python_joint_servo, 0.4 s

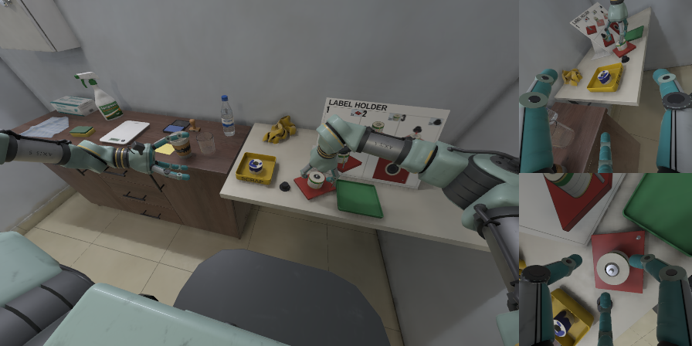R joints 87 22 -91 91 -145 99 40, 604 -79 81, 36 -3 -93, -93 -3 -36, 78, tips 0 -47 147, 41 24 146, -41 24 147. L joints -34 112 -9 99 17 59 119, 464 371 161, 50 -81 -30, -85 -53 1, 142, tips 0 82 147, 71 -41 147, -71 -41 147. Torso joints 332. Base. Camera 104 22 548, 67 17 -72, 25 -97 0
right.servo_j([1.511, 0.379, -1.585, 1.596, -2.522, 1.727, 0.697])
right.gripper.move(0.078)
right.move_thumb(0.000, -0.047, 0.147)
right.move_index(0.041, 0.024, 0.146)
right.move_middle(-0.041, 0.024, 0.147)
left.servo_j([-0.597, 1.951, -0.158, 1.729, 0.303, 1.029, 2.073])
left.gripper.move(0.142)
left.move_thumb(0.000, 0.082, 0.147)
left.move_index(0.071, -0.041, 0.147)
left.move_middle(-0.071, -0.041, 0.147)
torso.move(0.332)
base.move(0.000, 0.000, 0.000)

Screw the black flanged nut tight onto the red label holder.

right.servo_j([1.665, 0.281, -1.637, 1.472, -2.256, 1.747, 0.109])
right.move_index(0.040, 0.024, 0.146)
left.servo_j([-0.598, 1.951, -0.158, 1.728, 0.303, 1.030, 2.073])
